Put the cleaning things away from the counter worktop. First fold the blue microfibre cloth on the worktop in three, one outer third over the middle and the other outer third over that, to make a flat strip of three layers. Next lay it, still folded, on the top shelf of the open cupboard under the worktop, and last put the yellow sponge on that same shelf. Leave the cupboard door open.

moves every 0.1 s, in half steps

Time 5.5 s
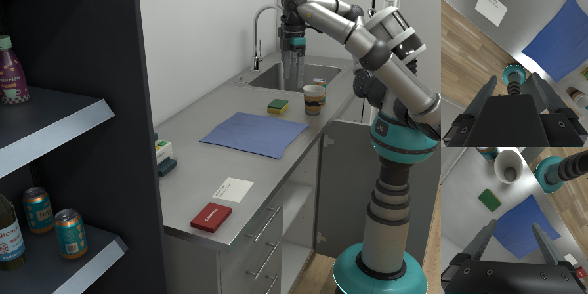C527 R559637693500600499529499404080e621596711 L549623599500600499471500596080e603597578

hold
R500498500 L500498500
R500490500e500490500 L500490500e500490500
R500478500e500478500 L500478500e499476498
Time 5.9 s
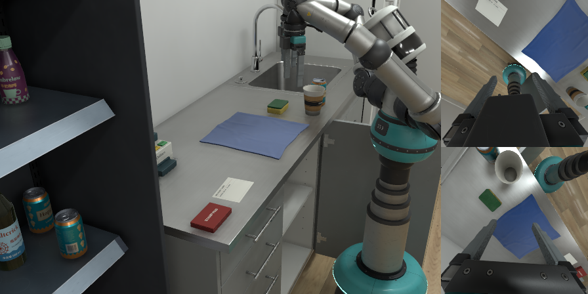C527 R559635693501600499529499404080e621595711 L549621599500600499471501596080e603596578

R500468500e500466500 L500468500e501466497
R500460500e500462500 L500460500e499462503
R500452500e499458498 L500452500e499462512
R500452500e498456496 L500450500e501460515
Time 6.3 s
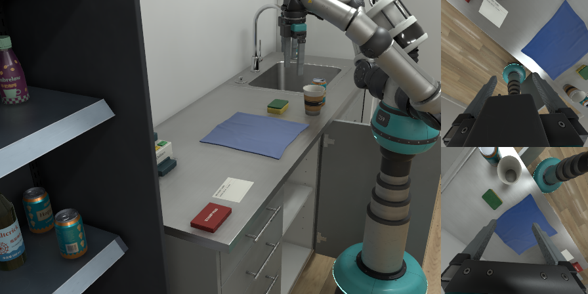C527 R559625693500600499529499404080e621586710 L549611599500600500471500596080e603588579

R500454500e499456498 L500454500e502458508
R500456500e499456498 L498456501e502458504
R500458500e500458500 L498456501e500458500
R500458500e500458500 L500456500e500456496
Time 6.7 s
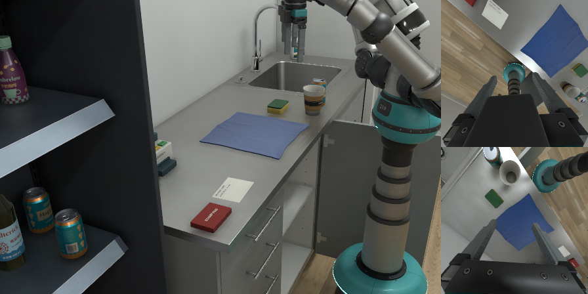C527 R559615693501600500529499404080e621576710 L549601600499600500471500596080e603578581

R500454500e500456500 L500454500e502456499
R500454500e499456498 L499454498e500456500
R500456500e500456500 L500456500e501456497
R500458500e500456500 L500458500e500458496
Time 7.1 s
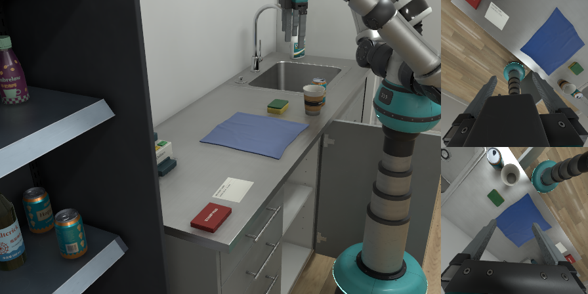C527 R559605693500600499529499404080e621567710 L549591600500600499471500596080e603568581

R500456500e500456500 L500456500e500456500
R500456500e500456500 L500456500e499458498
R500456500e500456500 L500456500e499456498
R500458500e500458500 L499458498e499458498
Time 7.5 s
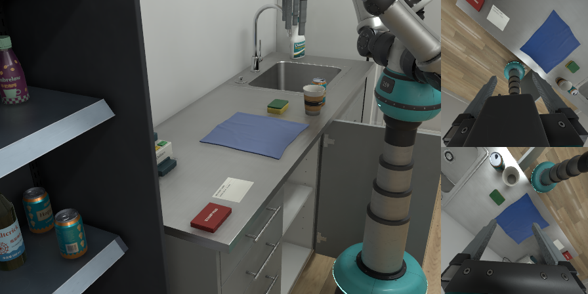C527 R559595693500600499529499404080e621557710 L549581599500600499471500596080e603559580

R500458500e500458500 L498456501e500458500
R500458500e500458500 L498456501e500458500
R500458500e500456500 L500458500e501456497
R500464500e501458502 L500464500e498460488
